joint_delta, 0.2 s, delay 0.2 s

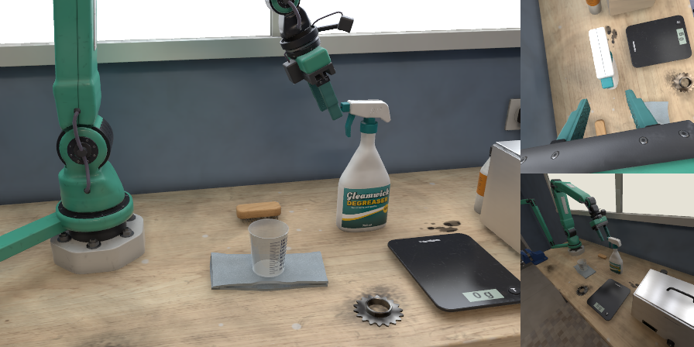R joints -45 0 113 42 -3, 316 312 258, 30 30 -91, 73 -68 2, 56. Camera 746 -544 522, -52 76 -39, 83 56 0

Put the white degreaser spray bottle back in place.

R499529471498501500
